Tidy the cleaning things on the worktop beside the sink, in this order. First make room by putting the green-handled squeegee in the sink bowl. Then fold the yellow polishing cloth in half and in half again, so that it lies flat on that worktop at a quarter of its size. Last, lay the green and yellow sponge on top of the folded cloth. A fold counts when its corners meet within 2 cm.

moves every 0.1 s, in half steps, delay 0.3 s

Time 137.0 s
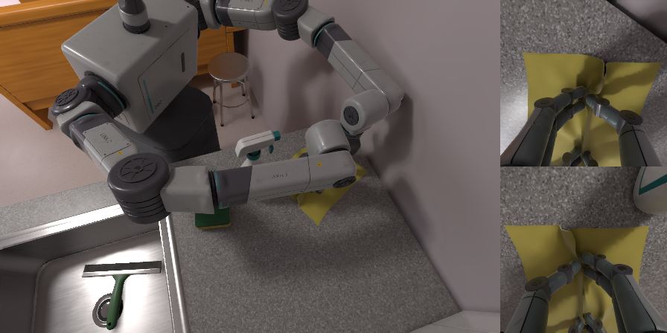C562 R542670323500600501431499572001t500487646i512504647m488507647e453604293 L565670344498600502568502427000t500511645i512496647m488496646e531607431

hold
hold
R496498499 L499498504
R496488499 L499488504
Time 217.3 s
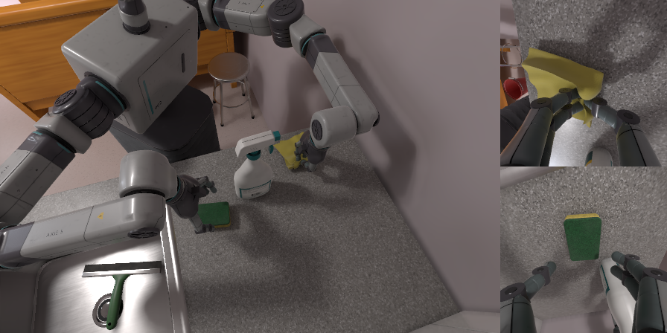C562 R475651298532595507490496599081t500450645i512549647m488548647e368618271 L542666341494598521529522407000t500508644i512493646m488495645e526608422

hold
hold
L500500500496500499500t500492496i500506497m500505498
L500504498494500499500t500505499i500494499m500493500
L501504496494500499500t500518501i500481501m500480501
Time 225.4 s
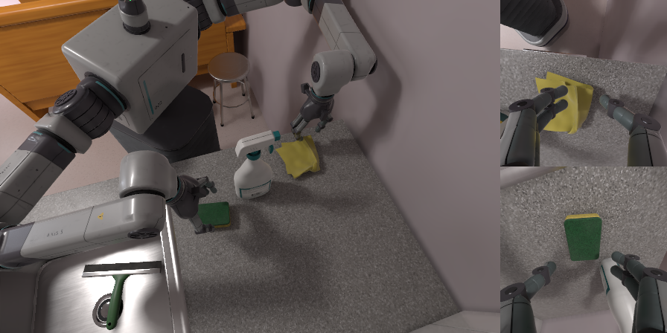C562 R475651298532595507490496599081t500450645i512549647m488548647e368618271 L547660360500600501594500534046t500532645i512469647m488469647e536598454

L499504504
hold
hold
L500498502t500498500i500503500m500503500
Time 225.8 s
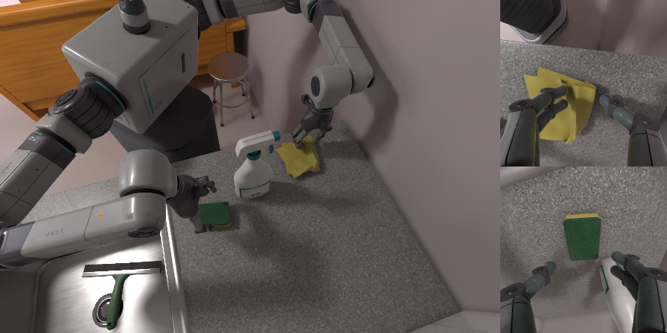C562 R475651299532595507490496599081t500450645i512549647m488548647e368618271 L548665359500600500594500534046t500532645i512469647m488469647e536600453

Lt500495500i500505500m500505500
L501500504i500505500m500505500
L503500505t500495500i500505500m500506500
L503500505t500495500i500505500m500506500
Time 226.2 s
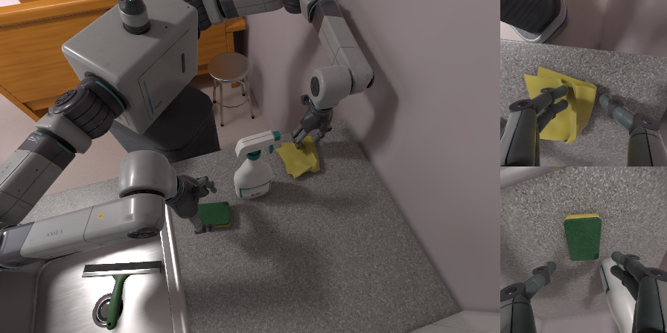C562 R475651298532595507490496599081t500450645i512549647m488548647e368618271 L548665359500600500594500534043t500531645i512471647m488471647e536600452

Lt500495500i500505500m500506500
L501498504t500495500i500505500m500506500
L503498505t500495500i500505500m500506500
Lt500495500i500505500m500506500
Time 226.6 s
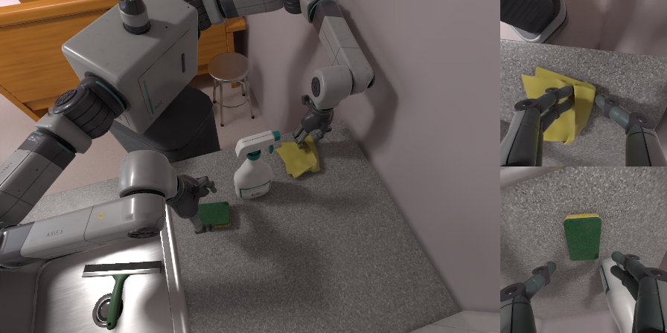C562 R475651298532595507490496599081t500450645i512549647m488548647e368618271 L549665359500600500594500534030t500525645i512477647m488478647e536600453

L503498503t500495500i500505500m500506500
Lt500495500i500505500m500506500
L501496502t500495500i500506500m500506500
L501496504t500495500i500506500m500506500
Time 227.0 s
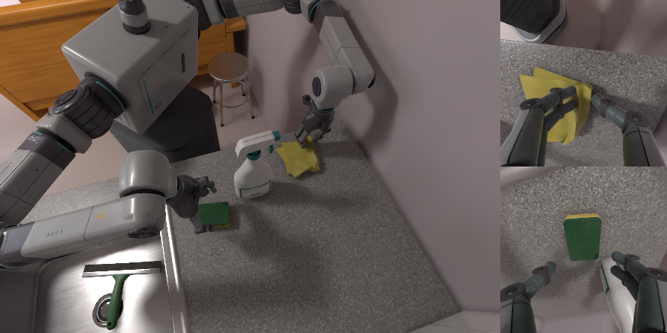C562 R475651298532595507490496599081t500450645i512549647m488548647e368618271 L549665359500600500594500534018t500519645i512482647m488484647e536600453

L503496505t500495500i500506500m500506500
L503498505t500495500i500506500m500506500
L503498503t500495500i500506500m500506500
Lt500495500i500506499m500506499
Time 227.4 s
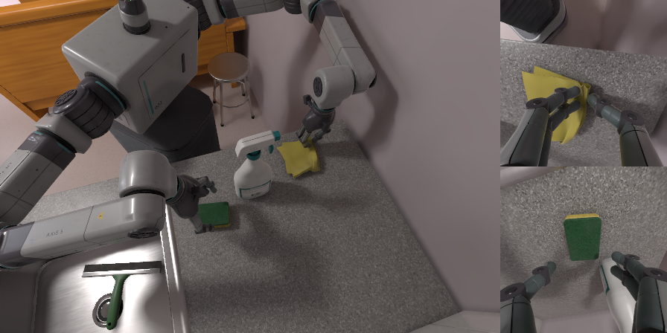C562 R475651298532595507490496599081t500450645i512549647m488548647e368618271 L550665359500600500594500534007t500514645i512488647m488490647e536600453

Lt500495500i500507499m500507499
L499498504t500498499i500507499
Li500508499
Lt500491497i500507497m500508497
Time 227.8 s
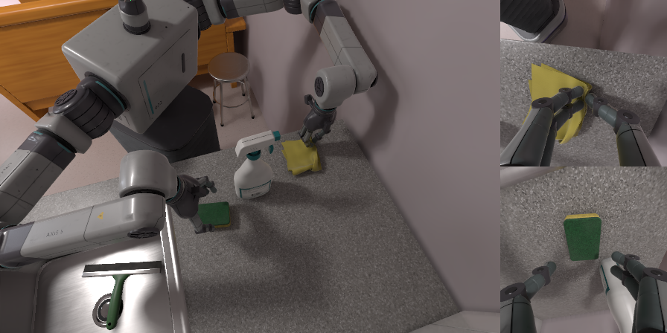C562 R475651298532595507490496599081t500450645i512549647m488548647e368618271 L551665359500600500594500534000t500510647i512492648m488494648e536600453

Lt500485494i500509495m500510495
Lt500481492i500512493m500513493
hold
hold
L501496502
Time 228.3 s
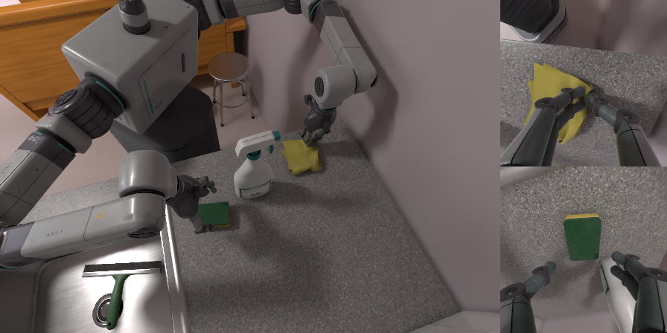C562 R475651298532595507490496599081t500450645i512549647m488548647e368618271 L551666360500600500594500534000t500511647i512494648m488496648e536601453

L505494503
L509492504
L512492503
L512492503
L510494502
hold
